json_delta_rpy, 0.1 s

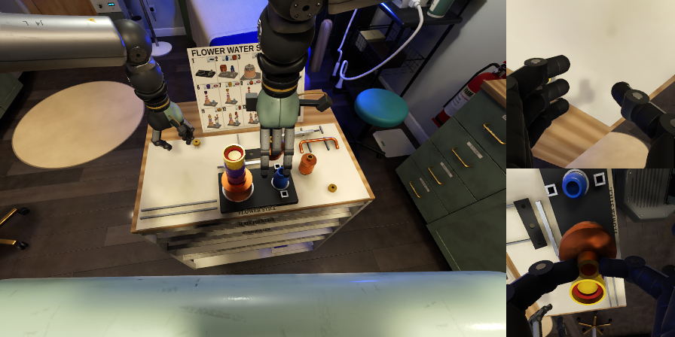R 434 -50 1140, 0 -1 -100, -100 -1 0, 14, tips 0 -18 129, 23 78 145, 0 13 130, -23 77 145. L 566 237 993, 0 0 -100, -66 75 0, 39, tips 0 29 145, 23 -27 147, 0 -28 146, -23 -28 147. Base. Head -1 57. Camera 126 0 1515, 54 -1 -84, -1 -100 0

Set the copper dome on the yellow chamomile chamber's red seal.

{"right": {"position": {"x": 2.7, "y": 23.0, "z": 5.6}, "rotation": {"roll": 0.0, "pitch": -0.2, "yaw": 2.5}, "grip": 0.00}, "left": {"grip": 0.32}}
